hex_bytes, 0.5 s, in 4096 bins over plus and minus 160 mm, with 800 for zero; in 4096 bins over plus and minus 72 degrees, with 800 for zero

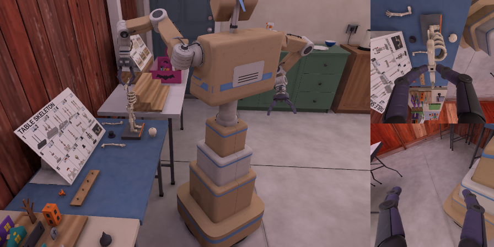R 575 718 1282, -16 51 -85, -91 26 33, 126, tips 0 -74 146, 0 74 147. L -340 541 1317, -1 97 -26, 100 0 -3, 13, tips 0 14 146, 0 -15 146. Base. Camera 881, 0 53 85, 100 1 0

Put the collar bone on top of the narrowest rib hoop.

8008008008008008000008008008008008008008298068928077F27FEFEF800800800800800800800800800
